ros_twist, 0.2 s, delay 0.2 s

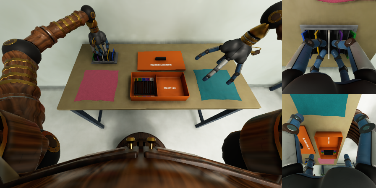R 521 -418 1060, 0 22 -97, -71 68 16, 195, tips 0 -110 179, 109 0 179, 0 109 179, -109 0 179. L 836 317 917, -1 -1 -100, -71 70 0, 32, tips 0 26 179, 26 0 179, 0 -26 179, -25 0 179. Base. Head 0 61. Camera 103 -1 1528, 48 0 -88, 0 -100 0

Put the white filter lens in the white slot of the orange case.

right_twist: {linear: {x: 0.000, y: 0.000, z: 0.000}, angular: {x: 0.00, y: 0.00, z: 0.00}}
right_gripper: {position: 0.195}
right_thumb: {thumb_x: 0.000, thumb_y: 0.000, thumb_z: 0.000}
right_index: {index_x: 0.000, index_y: 0.000, index_z: 0.000}
right_middle: {middle_x: 0.000, middle_y: 0.000, middle_z: 0.000}
right_ring: {ring_x: 0.000, ring_y: 0.000, ring_z: 0.000}
left_twist: {linear: {x: 0.000, y: 0.000, z: 0.000}, angular: {x: 0.00, y: 0.00, z: 0.00}}
left_gripper: {position: 0.032}
left_thumb: {thumb_x: 0.000, thumb_y: -0.007, thumb_z: 0.000}
left_index: {index_x: -0.008, index_y: 0.000, index_z: 0.000}
left_middle: {middle_x: 0.000, middle_y: 0.008, middle_z: 0.000}
left_ring: {ring_x: 0.009, ring_y: -0.001, ring_z: 0.000}
cmd_vel: {linear: {x: 0.000, y: 0.000}, angular: {z: 0.00}}
head: {pan: 0.00, tilt: 0.00}
